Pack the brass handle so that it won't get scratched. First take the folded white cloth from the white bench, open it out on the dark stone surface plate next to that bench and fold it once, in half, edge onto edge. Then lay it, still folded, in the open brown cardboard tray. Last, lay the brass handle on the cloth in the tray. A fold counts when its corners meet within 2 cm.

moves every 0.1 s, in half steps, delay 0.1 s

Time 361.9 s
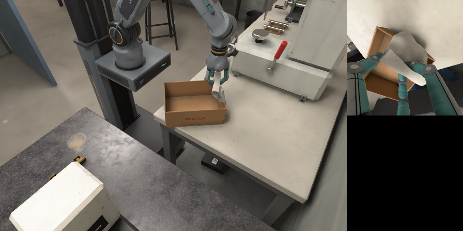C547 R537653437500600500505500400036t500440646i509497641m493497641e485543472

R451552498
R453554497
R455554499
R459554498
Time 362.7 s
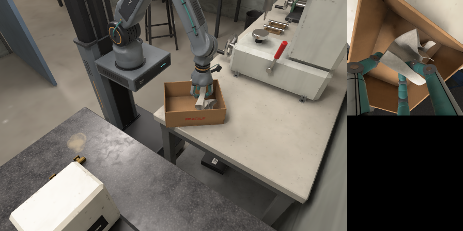C547 R523671436500600500505500400036t500440646i509497641m493497641e485545466

R463546498
R461540498i483499490
R459534498
R459528498
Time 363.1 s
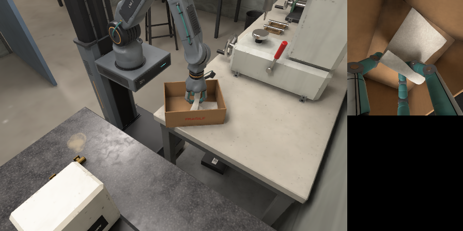C547 R518678436500600500505500400036t500440646i509497641m493497641e486548462

R457526499
R459524498
R459524498
R461522498
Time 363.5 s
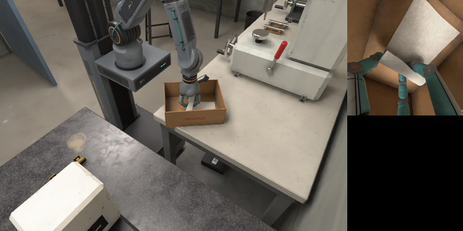C547 R511683435501600500505500400036t500440646i509497641m493497641e485549459

R463520498
R473514498
hold
hold
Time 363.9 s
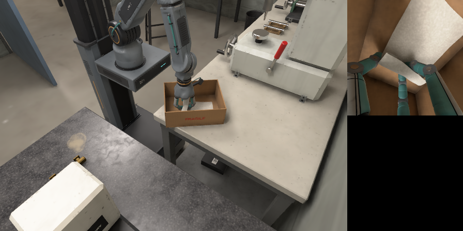C547 R506686435501600500505500400036t500440646i509497641m492497641e484550456

hold
R498498500
hold
Ri486500494m513500494
Ri505511506m493512504
hold
Rm492510503
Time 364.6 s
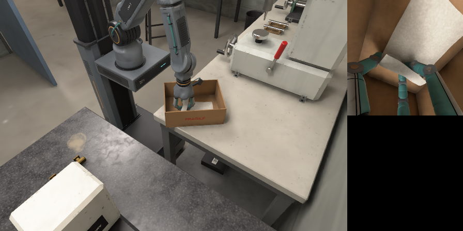C547 R505686435500600500505500400036t500440646i509499642m491500643e484550456

Rm490507502
Rm491505502
hold
hold
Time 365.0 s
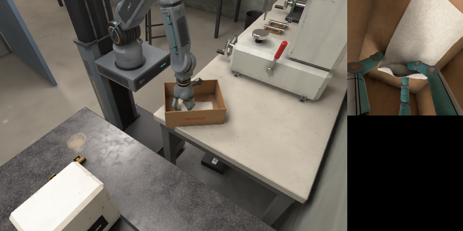C547 R505686435500600500505500400049t500440646i513507646m480511646e484550456

hold
hold
R492500499501498506500
R486500498500498512500
R479500497501498516500
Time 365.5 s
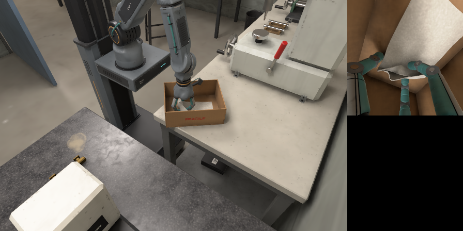C547 R505686435500600500505500400052t500440646i513507646m477513647e484551456

R477500498499500518500
R477500498499500520500
R479498497498500523500
R482498499499500522500
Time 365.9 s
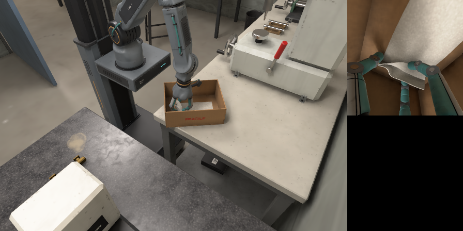C547 R501687435490600500506500400052t500440646i513507646m477513647e486551456

R488498498499500516500
hold
hold
hold
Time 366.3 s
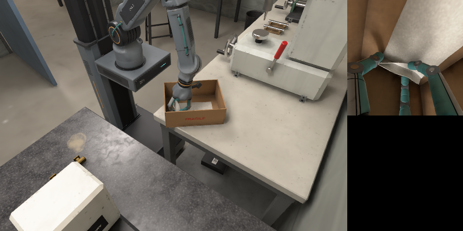C547 R499686434480598499506500400052t500440646i513507646m477513647e488553456

hold
R498490500499500504500
R496480501499500508500
R498466500499502508500
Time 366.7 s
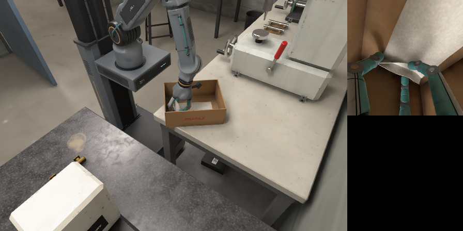C547 R499686434479598499506500400052t500440646i513507646m477513647e488553456

R500456500
R506450499500500498500
R506462499499500494500
R504478499
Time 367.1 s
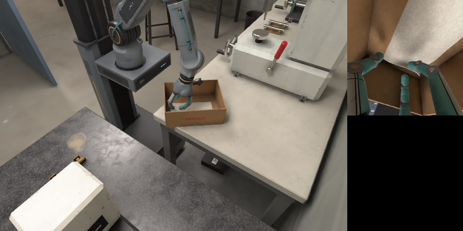C547 R499680434476597499505500400052t500440646i513507646m477513647e486549459

hold
hold
R504486499501500496500
R508474499500500490500
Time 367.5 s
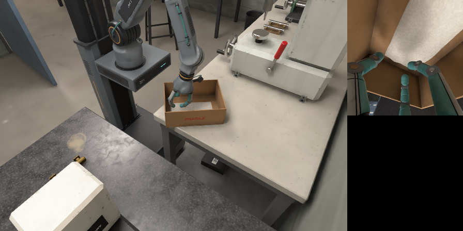C547 R499677434479598498506499400052t500440646i513507646m477513647e484547461

R510464498500500488500
R508466499502500488500
R506476499
hold
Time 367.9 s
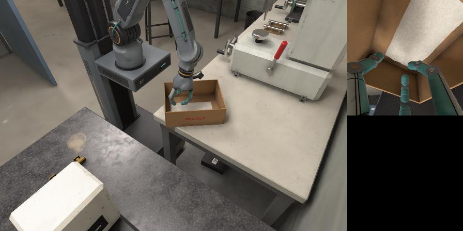C547 R501673434484599499506500400052t500440646i513507646m477513647e480544463

R502494500500500498500
hold
hold
hold
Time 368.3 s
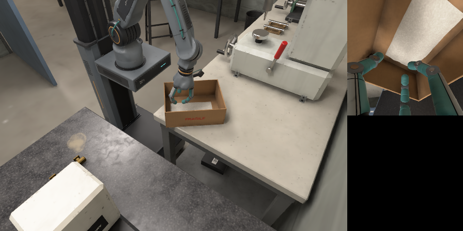C547 R502672434486599499506500400052t500440646i513507646m477513647e479543463

R504478497501494494500t500521500i520512500m489507500
R509458494502488488500
R515438492503480483500
R519432489503474481500
